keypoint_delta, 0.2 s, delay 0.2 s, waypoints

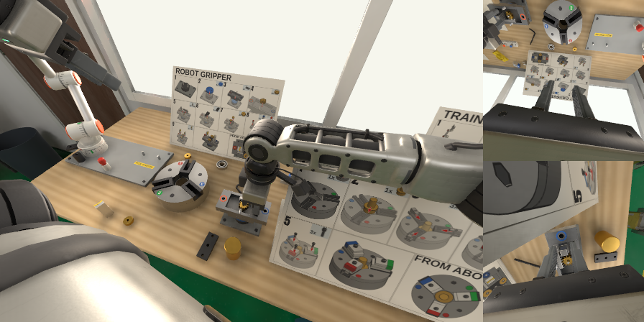R 41 409 243, 0 100 0, -32 0 -95, 26. L -245 127 326, 27 82 50, -88 0 48, 36. Base. Head 29 46. Camera 498, 0 72 70, 100 0 0

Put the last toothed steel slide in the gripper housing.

R514403494501499499500499500 L501501500499499500499499500 B500500500 E499500
